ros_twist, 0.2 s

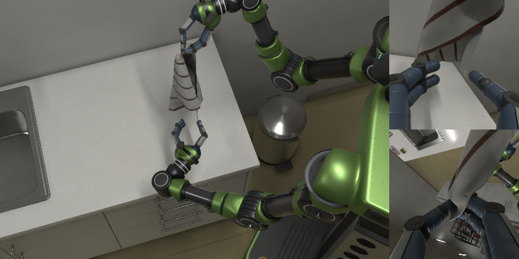R 625 -37 564, 19 77 -61, -82 -21 -53, 0, tips 0 -3 146, 12 6 147, -12 5 147. L 581 25 193, 40 -91 -1, -89 -40 21, 41, tips 0 30 145, 12 -28 146, -12 -28 146. Camera 148 768 1951, 21 -38 -90, -88 -48 -1

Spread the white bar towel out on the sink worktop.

right_twist: {linear: {x: 0.000, y: 0.000, z: 0.000}, angular: {x: 0.00, y: 0.00, z: 0.00}}
right_gripper: {position: 0.000}
right_thumb: {thumb_x: 0.000, thumb_y: 0.000, thumb_z: 0.000}
right_index: {index_x: 0.000, index_y: 0.000, index_z: 0.000}
right_middle: {middle_x: 0.000, middle_y: 0.000, middle_z: 0.000}
left_twist: {linear: {x: 0.000, y: 0.000, z: 0.000}, angular: {x: 0.00, y: 0.00, z: 0.00}}
left_gripper: {position: 0.042}
left_thumb: {thumb_x: 0.000, thumb_y: 0.000, thumb_z: 0.000}
left_index: {index_x: 0.000, index_y: 0.000, index_z: 0.000}
left_middle: {middle_x: 0.000, middle_y: 0.000, middle_z: 0.000}
